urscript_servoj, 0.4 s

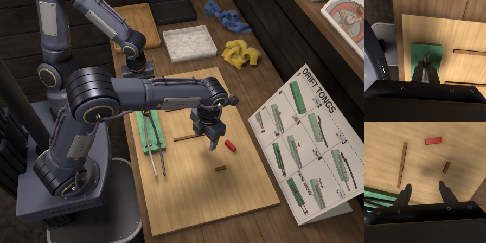R joints -27 32 -23 88 -9 65 -11, 499 -169 125, 0 0 -100, 38 -93 0, 63. L joints -35 16 -18 125 -19 47 122, 335 143 69, 0 0 -100, 100 0 0, 11. Torso joints 430. Base. Camera 295 -640 927, 15 56 -81, 97 -25 1
servoj([-0.4748, 0.5523, -0.4006, 1.5327, -0.1530, 1.1379, -0.1954]) # right
rq_move(108) # right
servoj([-0.6153, 0.2816, -0.3221, 2.1815, -0.3378, 0.8267, 2.1215]) # left
rq_move(229) # left
set_torso([0.430])
set_base([0.000, 0.000, 0.0000])

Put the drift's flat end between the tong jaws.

servoj([-0.5919, 0.3245, -0.3286, 2.2006, -0.3430, 0.7598, 2.1048]) # left
rq_move(255) # left
set_base([0.000, 0.000, 0.0005])
